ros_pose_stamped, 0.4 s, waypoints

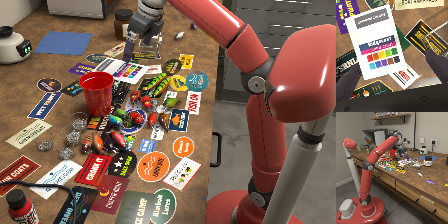R 477 196 966, 28 16 -95, 48 -88 0, 110. Camera -251 627 1401, 63 -47 -62, -59 -81 3
pose: {position: {x: 0.4768, y: 0.1962, z: 0.9659}, orientation: {x: -0.955, y: -0.246, z: -0.157, w: 0.041}}
gripper: {position: 0.1100}

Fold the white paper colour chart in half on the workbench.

pose: {position: {x: 0.4879, y: 0.2455, z: 0.9681}, orientation: {x: -0.944, y: -0.276, z: -0.174, w: 0.050}}
